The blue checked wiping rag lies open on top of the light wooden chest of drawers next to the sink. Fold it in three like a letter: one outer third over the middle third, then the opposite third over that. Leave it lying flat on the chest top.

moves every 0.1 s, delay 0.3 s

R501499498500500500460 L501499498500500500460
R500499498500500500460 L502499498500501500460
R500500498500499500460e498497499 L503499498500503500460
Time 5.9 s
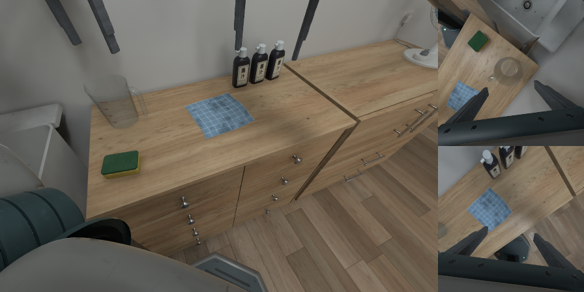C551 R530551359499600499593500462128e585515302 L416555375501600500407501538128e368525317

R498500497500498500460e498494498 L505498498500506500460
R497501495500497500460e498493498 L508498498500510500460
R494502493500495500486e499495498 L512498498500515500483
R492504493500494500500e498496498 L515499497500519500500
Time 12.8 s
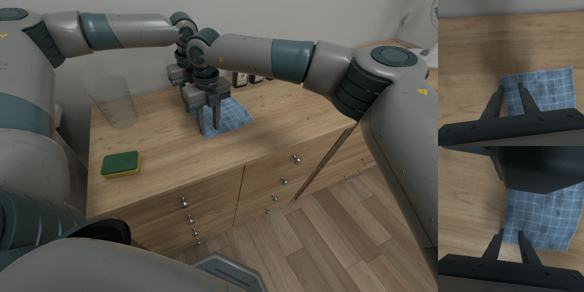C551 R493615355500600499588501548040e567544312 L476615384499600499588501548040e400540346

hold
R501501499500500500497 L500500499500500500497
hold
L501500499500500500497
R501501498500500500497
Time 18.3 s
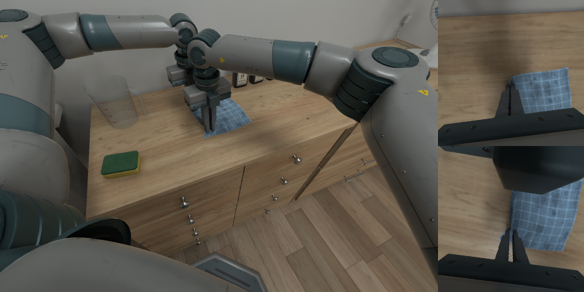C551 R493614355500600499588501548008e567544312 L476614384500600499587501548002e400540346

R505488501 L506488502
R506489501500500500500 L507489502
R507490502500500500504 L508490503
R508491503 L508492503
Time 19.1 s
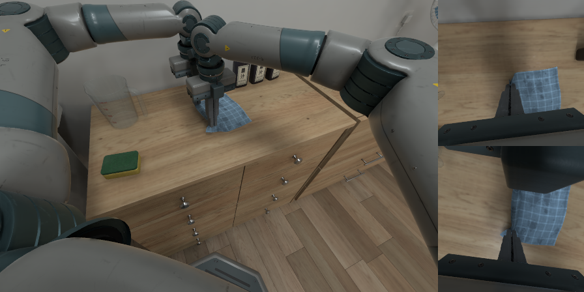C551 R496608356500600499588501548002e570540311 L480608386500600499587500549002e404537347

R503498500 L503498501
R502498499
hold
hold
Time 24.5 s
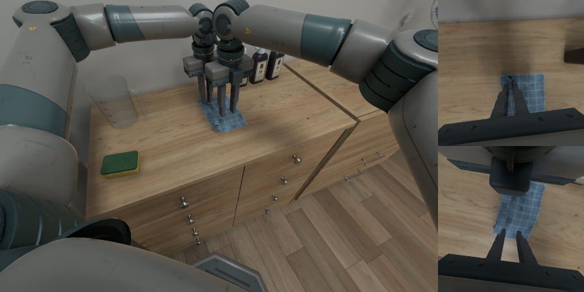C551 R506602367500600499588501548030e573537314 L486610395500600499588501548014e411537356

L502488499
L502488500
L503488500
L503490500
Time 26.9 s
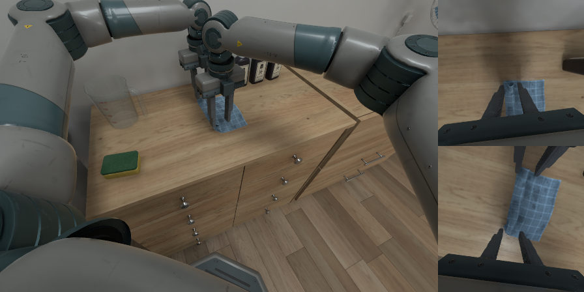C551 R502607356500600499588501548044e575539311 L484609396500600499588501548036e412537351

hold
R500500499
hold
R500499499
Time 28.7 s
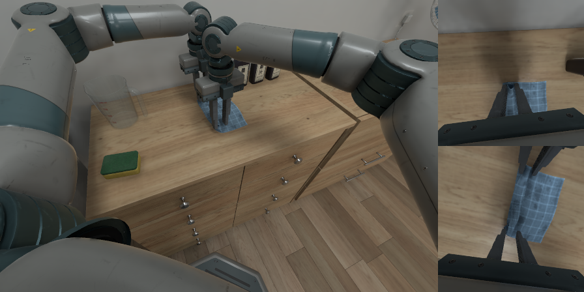C551 R502609356500600499588501548029e574541311 L484611396499600499587501548021e412538351

hold
R501499498500500500497 L501499499500500500497
hold
R501499498500500500497 L500499499500500500497
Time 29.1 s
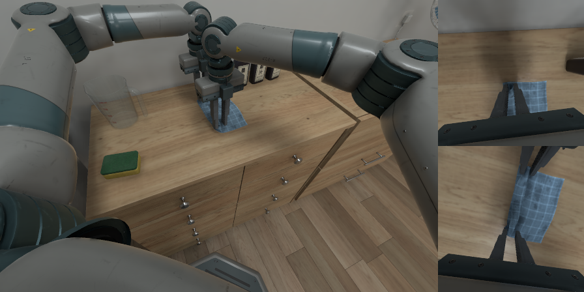C551 R502609356500600499588501548022e574541311 L484611396499600499587501548015e412538351

hold
R500499499500500500497 L500499499501500500497
hold
R500499499500500500497
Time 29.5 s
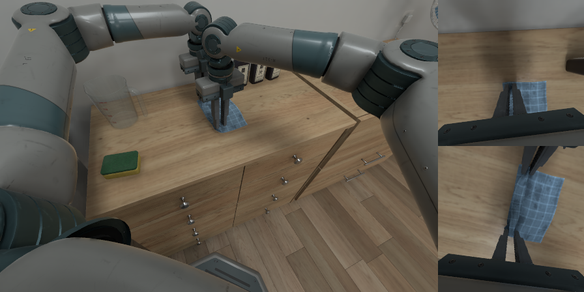C551 R502609356500600499588501548016e575541311 L484611396499600499587501548008e412538351

hold
R501499499500500500497
hold
R501498499501500500497
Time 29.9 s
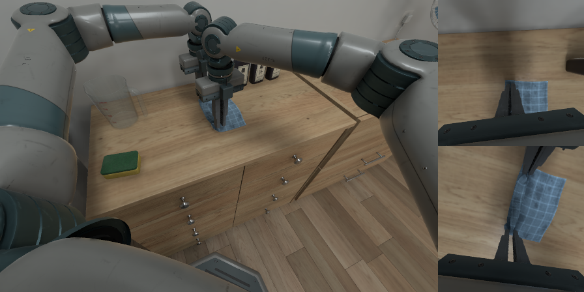C551 R502609356500600499588501548010e574541311 L484611396500600499587501548003e412538351

hold
hold
hold
hold
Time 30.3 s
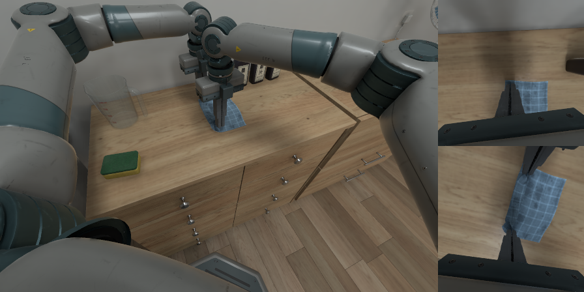C551 R502609356500600499588500548002e574541311 L484611396500600499587501548003e412538351

R500499498500500500507
hold
hold
hold
R501499499
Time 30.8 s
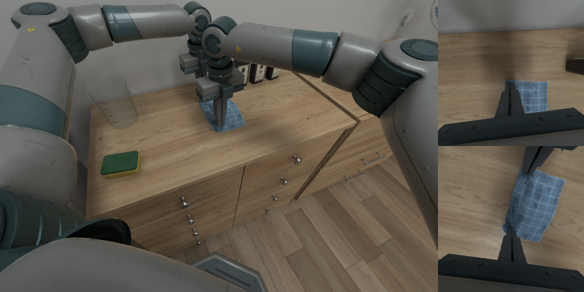C551 R502609356500600499588500548002e574541311 L484611396500600499587501548003e412538351

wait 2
L500498499
R500497498 L500497499
R500495497 L499495499
R499492496e497494500 L499494498
R499491496 L499493498
R498490495 L498493498
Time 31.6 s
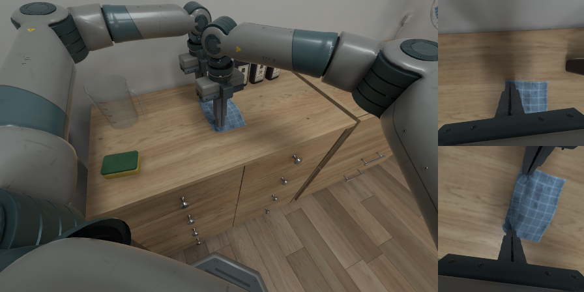C551 R502609356500600499588500548002e574541311 L484611396500600499587501548003e412538351

R497490495 L498492498
R497489494 L497492498
R497489494 L497492498
R498490494 L497492497
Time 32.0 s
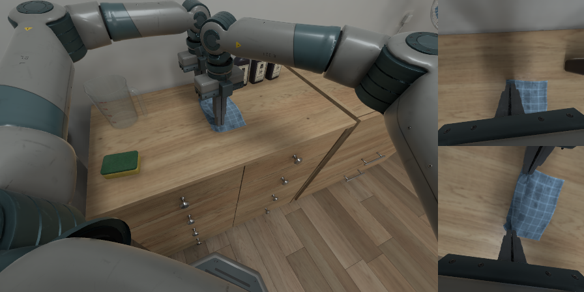C551 R499606359500600499588500548002e572538315 L481609400500600499588501548003e409537355

R497491495 L497492497
R497493495 L498493498
R498494495 L499495498
R499496496 L499497498
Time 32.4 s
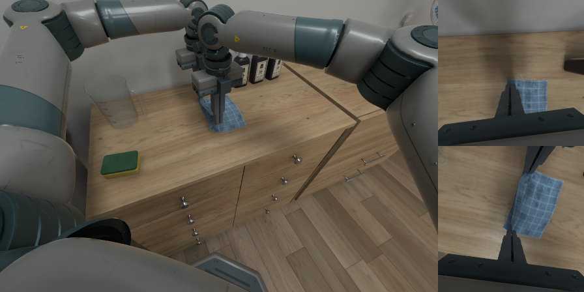C551 R498602358500600499588500548002e571536314 L480606400500600500588501548003e408536354

hold
hold
hold
hold
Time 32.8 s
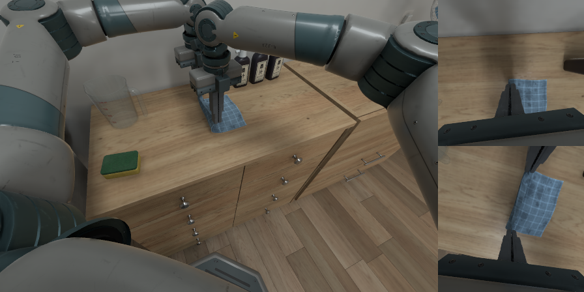C551 R497601357500600499588500548002e571535314 L479605400500600499588501548003e407536354

R501499499500501501500 L501498499500500501500
R501499499499501502500 L501499499499501502500
R502500499498501504500 L501499499499501503500
R502501499497501506500 L501500499498501504500
R503501499496501509500 L501500500498501505500
R504502499496502511500 L502501500497502507500
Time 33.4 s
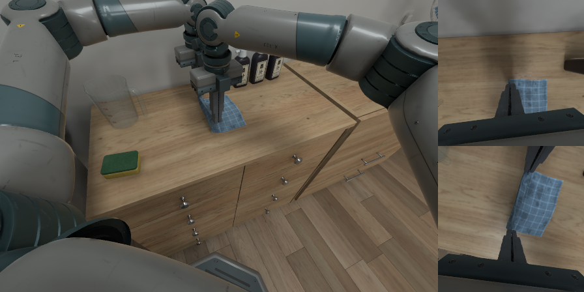C551 R497601357498600498588503547002e572535314 L480605400498600499588503548003e409536355

R505502500495503513500 L502501499496503509500
R505503500494503514500 L503502500496503510500e530496508
R505504500493503515500 L502502500496503511500
R504505500493503516500 L502502500496503511500
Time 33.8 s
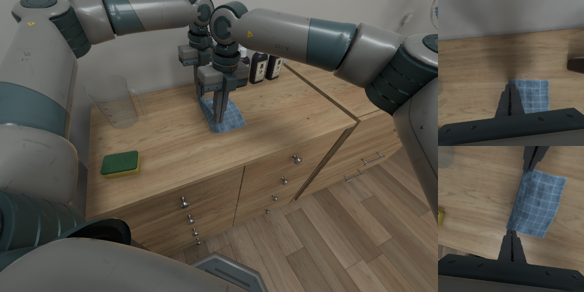C551 R498602357486599493588516545002e579540314 L480606400490599495588511545003e415535356

R505505500493503516500 L502502500495503511500
R505506500493503516500 L502503500495503511500
R504507500493503516500 L502503500495503511500
R504507500493503516500 L502504500496503511500
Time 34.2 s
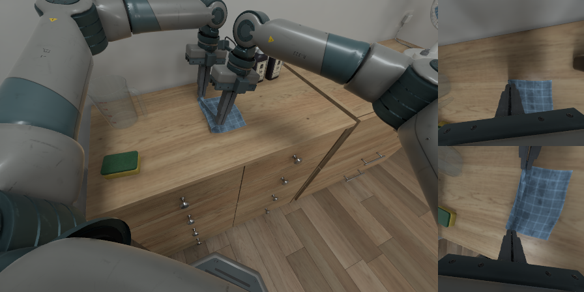C551 R502604353468594486585535540002e589550308 L483607396477597490588525541003e427534354

R504507499493503515500 L501504499496503511500
R504508500493503515500 L501504499496503511500e535502503
R503508499494503514500 L501503499496503510500e534497501
R502507499495502513500 L501503500497503509500
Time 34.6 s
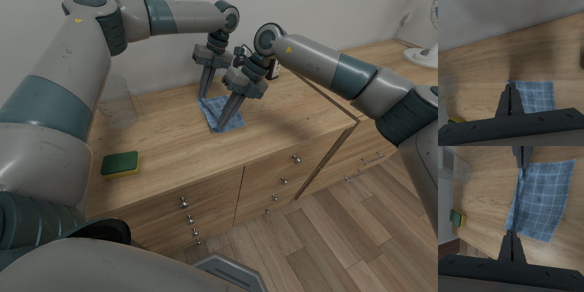C551 R503607353450584480578554533002e596560306 L483609396465592485585538536003e438536356

R502506499495502511500 L501502500497502507500
R501505499496501509500 L501501499498502506500
R501503499497501506500 L500501499
R501501499498501504500 L500500499499501503500
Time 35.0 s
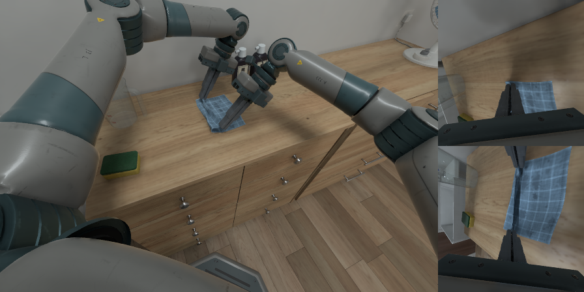C551 R504610353437574475569567527002e599570303 L483610397454587482581549532003e447535356

hold
hold
hold
hold
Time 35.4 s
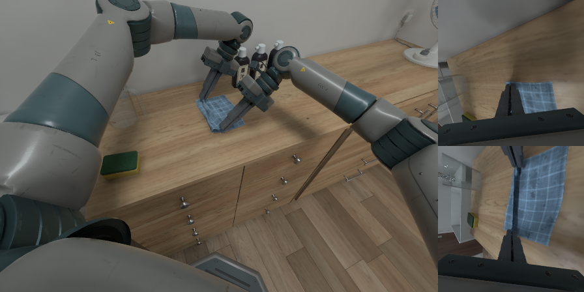C551 R504611354433569474565572524002e600574302 L483611397451585481580553530003e450536357

L501499499501500500516
L501498499
L502496499
L502495499
L503493500
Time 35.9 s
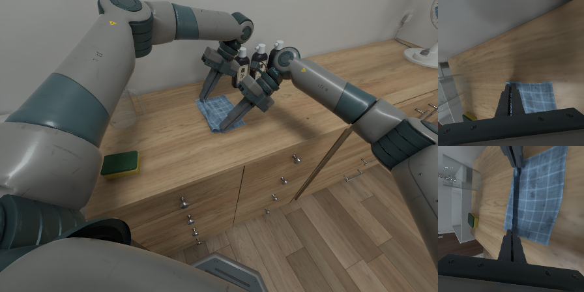C551 R504611354432569474565572523002e600574302 L483611397451585481579553530019e451536357

L504492500500500499500
L505491500501500497500
L506490500502500495500
L505490501503500492500
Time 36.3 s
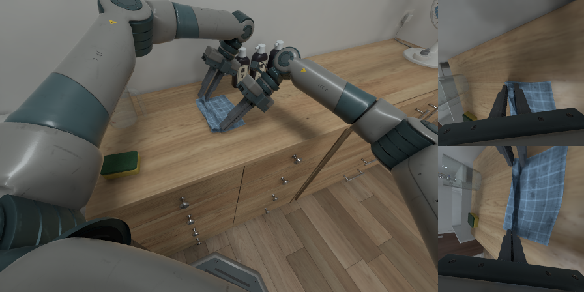C551 R504611354433569474565572523002e600574302 L484610397451585481579553530019e451535357

L505489501504500490500e484489498
L505489500504500489500e481490498
L506489500504500489500
L506489500504500488500
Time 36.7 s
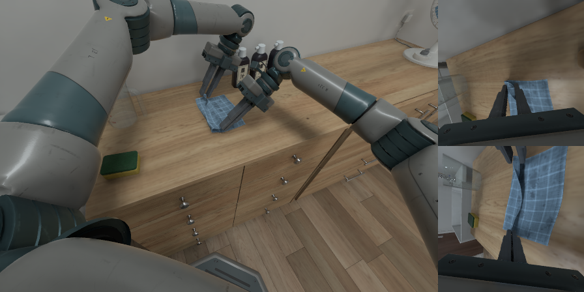C551 R504611354433569474565572524002e600574302 L486607398455588483582548531019e449534356

L505490501504500488500
L504491500504500489500
L503492500504500491500
R501499498 L503493499503500493500
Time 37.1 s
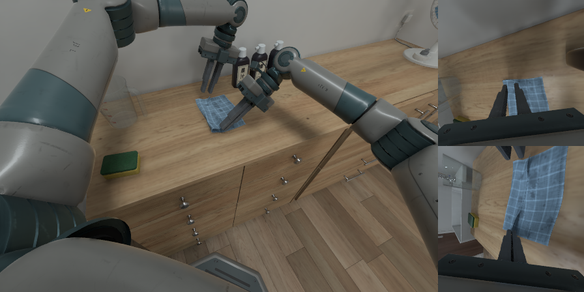C551 R504611354433569474565572523002e600574302 L488604398469594488588533533019e438529355

L502495499
L501497499500500497500
L501499499500500499500
hold
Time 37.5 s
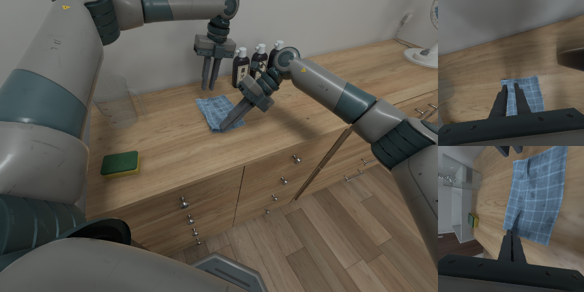C551 R504611354433569474565572524002e600574302 L489601399479598492591522534019e432529354

hold
hold
R501499499501500499500
R502500499502500497500
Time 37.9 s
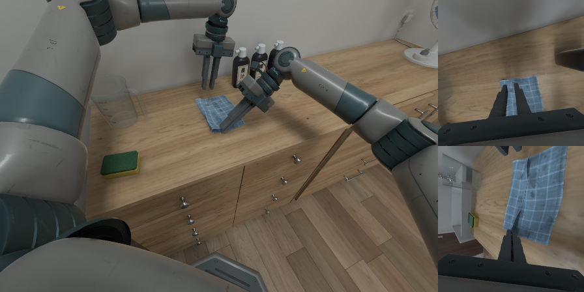C551 R504611354433569474565572523002e600574302 L489601399481598492592521534019e432529354

R503500500503500494500
R504500500503500492500 L500498498
R505500501503500491500
R505501501503500491500
R504501500503500492500
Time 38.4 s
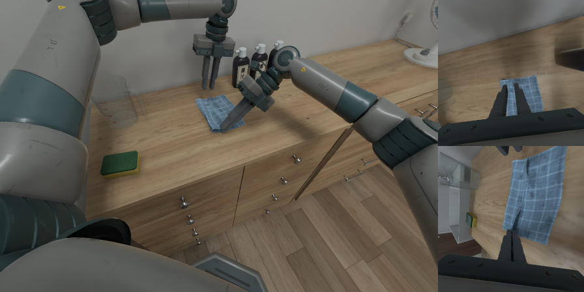C551 R505611354436572476568569525002e600571302 L489601399480598492592521534019e432529354

R504501499503500494500
R502500499502500496500
R502500499
hold
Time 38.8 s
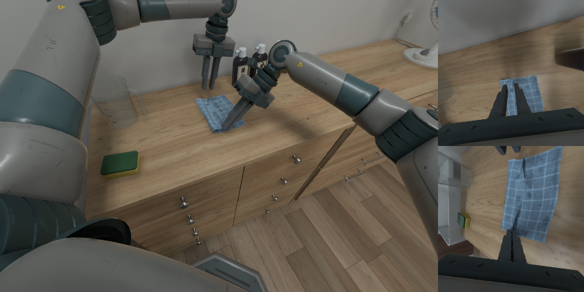C551 R506612355443580478575561527002e599567304 L489601399480598492592521534019e432529354

hold
hold
R501498499500500500514
R501497499500500500510
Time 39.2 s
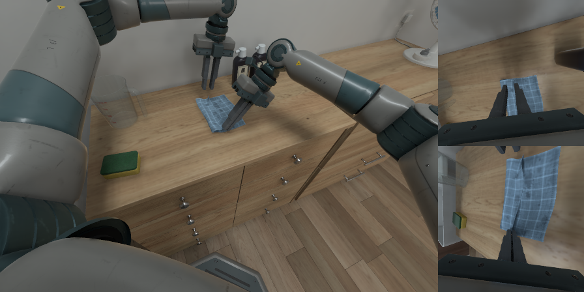C551 R507612355445581479576558528002e599566304 L489601399480598492592521534019e432529354

R502496499
R503495500
R504493500
R505492501500501500500
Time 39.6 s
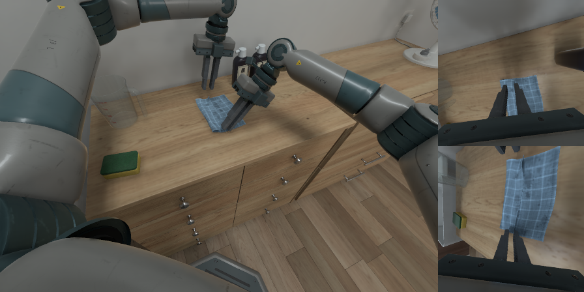C551 R507611355446581479576558528012e599566304 L489601399480598492592521534019e432529354

R507490502500503498500
R508490503500505496500
R509489503500507494500
R510490504500509492500
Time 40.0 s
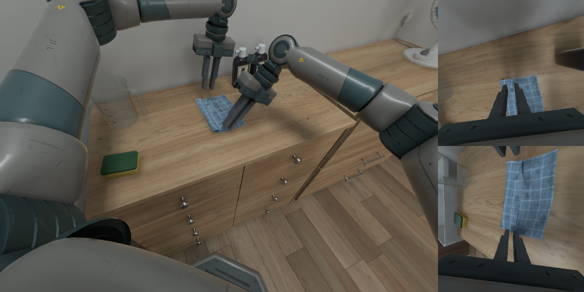C551 R508609355446581480577558527012e600564304 L489601399480598492592521534019e432529354

R511490505500511490500
R511491506500513488500
R511492507500515487500
R511494507500516486500e492472504
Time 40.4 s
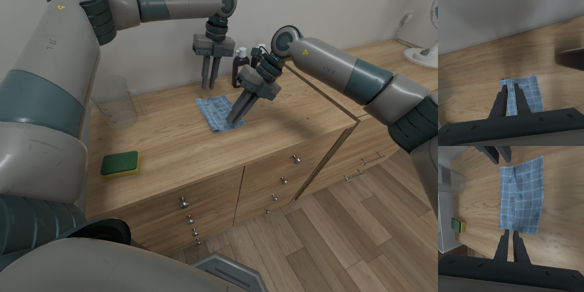C551 R512606357451586485584551519012e601558304 L489601399480598492592521534019e432529354

R511496507500516486500
R511497507500516486500
R510500507500516486500
R510502507500516486500
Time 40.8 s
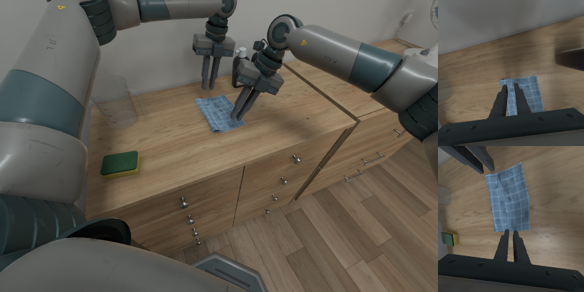C551 R515604360464593492593536502012e599549304 L489601399480598492592521534019e432529354

R508504507500516486500
R508505506500516486500
R506505505500515487500
R505505503500513488500
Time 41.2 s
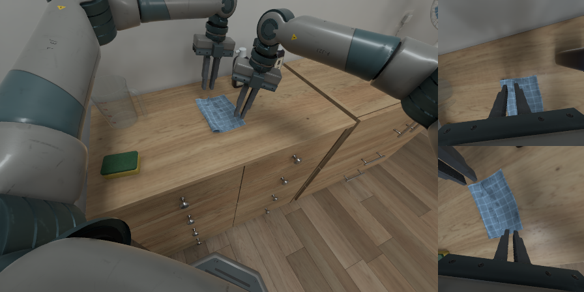C551 R518605363477597497596522486012e596544305 L489601399480598492592521534019e432529354

R503504502500511490500
R502504501500509492500
R502503500500506494500
R502502499500504496500
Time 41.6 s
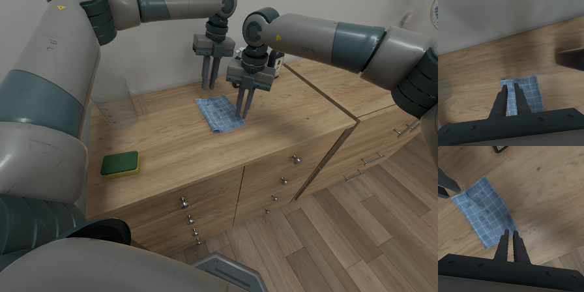C551 R520607365493600499594506467012e588538308 L489601399480598492592521534019e432529354

hold
hold
hold
R500499499500500500523 L501499499500499499516
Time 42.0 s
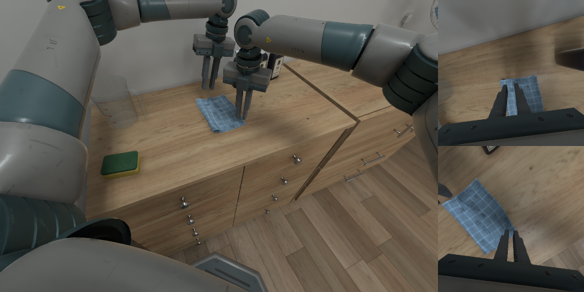C551 R521608365499600499592500461012e585537308 L489601399480598492592521534019e432529354

L502499499500497499500
L504499500500494497500
L506499500499491496500
L508499500499487494500
L510499501498483493500
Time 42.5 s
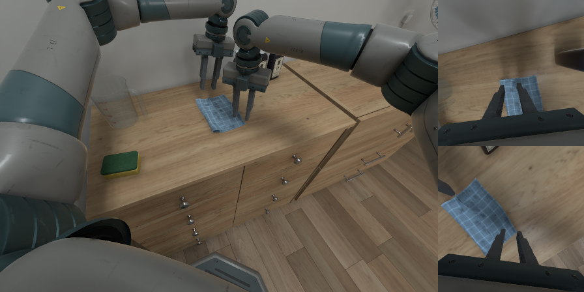C551 R521608365499600499592500461035e584537308 L489601399482598492591520536035e432529354

L512500502498481492500
L514501502498480492500e500507501
L515503502498479491500e499505501
L516503503498478491500e497506500
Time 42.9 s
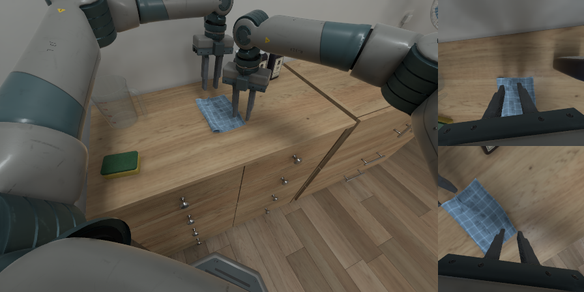C551 R521608365499600499592500461035e584537308 L492601399490599488585515550035e431531354

L515504503499478491500e496510502
L515505503499479491500e493512501
R501500499 L514507502498479491500e491512500
R501501499 L514507502498480491500
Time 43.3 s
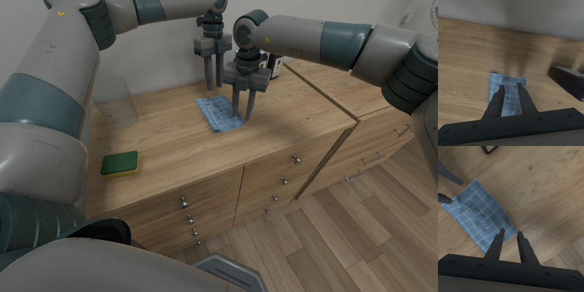C551 R521608365499600499592500461035e584537308 L497603400504599485571508570035e429533354

R501503499 L512509502498482491500
R501504498 L511509502499484493500
R501505498 L509509501499488494500
R501505498 L507509500499491496500
